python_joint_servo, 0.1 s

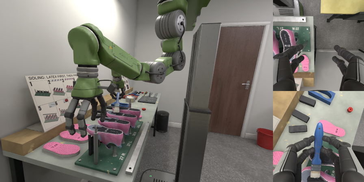R joints -48 -9 74 33 32 -145 -106, 416 24 1003, 13 -45 -88, -91 -41 7, 17, tips 19 -16 146, 18 17 146, -18 12 146, -18 -18 146. L joints 58 -18 75 56 61 -149 -87, 298 540 1034, 0 0 -100, 0 100 0, 84, tips 18 50 146, 18 -50 146, -18 -51 146, -18 50 146. Torso joints 837. Base. Camera 64 866 1219, 24 -95 -18, -97 -25 5
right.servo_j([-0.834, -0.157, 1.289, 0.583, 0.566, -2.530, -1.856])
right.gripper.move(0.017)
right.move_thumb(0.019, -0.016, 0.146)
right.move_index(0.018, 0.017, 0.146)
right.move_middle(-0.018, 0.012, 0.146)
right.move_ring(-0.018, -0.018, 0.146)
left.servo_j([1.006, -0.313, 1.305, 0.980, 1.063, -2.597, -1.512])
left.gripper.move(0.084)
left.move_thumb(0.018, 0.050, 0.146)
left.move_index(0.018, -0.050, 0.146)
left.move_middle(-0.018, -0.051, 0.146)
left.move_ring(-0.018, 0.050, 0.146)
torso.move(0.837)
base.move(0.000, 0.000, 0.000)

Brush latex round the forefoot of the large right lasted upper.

right.servo_j([-0.860, -0.192, 1.326, 0.572, 0.586, -2.553, -1.815])
right.gripper.move(0.002)
right.move_thumb(0.018, 0.013, 0.130)
right.move_index(0.018, -0.022, 0.122)
right.move_middle(-0.018, -0.025, 0.123)
right.move_ring(-0.018, 0.017, 0.127)
left.move_index(0.018, -0.051, 0.146)
left.move_middle(-0.018, -0.050, 0.146)
left.move_ring(-0.018, 0.051, 0.146)
